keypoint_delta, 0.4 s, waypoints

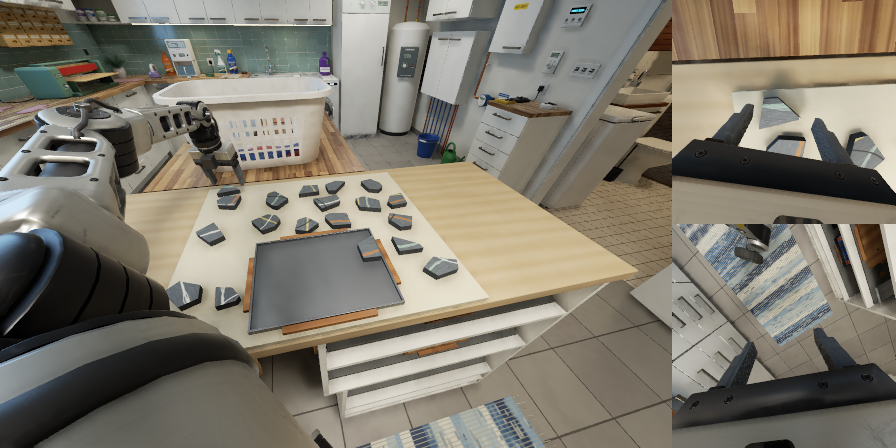R 422 299 -98, 0 100 0, 15 0 99, 80. L -345 353 637, 2 98 21, 100 0 -7, 81. Base. Head 38 40. Camera 412, 0 64 77, 100 0 0

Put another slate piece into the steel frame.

R500500500 L500517501499501502499500500 E500500
